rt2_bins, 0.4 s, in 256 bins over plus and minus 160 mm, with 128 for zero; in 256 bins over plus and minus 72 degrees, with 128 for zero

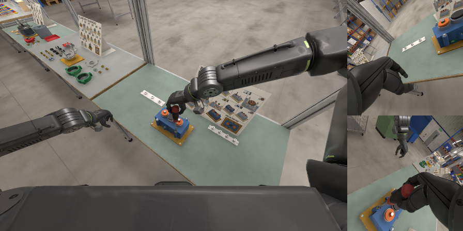R 416 -8 1150, 0 1 -100, 35 94 0, 22, tips 13 22 104, 21 57 105, 6 56 105, -8 36 47, -18 35 43. L 421 324 1042, 0 0 -100, -99 17 0, 10, tips 13 -24 105, 13 -56 106, 5 -37 62, -9 -34 55, -18 -33 50. Base. Head 0 56. Camera 125 2 1552, 56 0 -83, 0 -100 0

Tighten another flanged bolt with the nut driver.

0 127 128 127 126 127 64 232 128 126 129 128 129 128 128 129 128 128 128 128 128 128 128 128 128 128 128 128 128 225 128 128 128 128 128 128 128 128 128 128 128 128 128 128 128 128 128 128 128 128
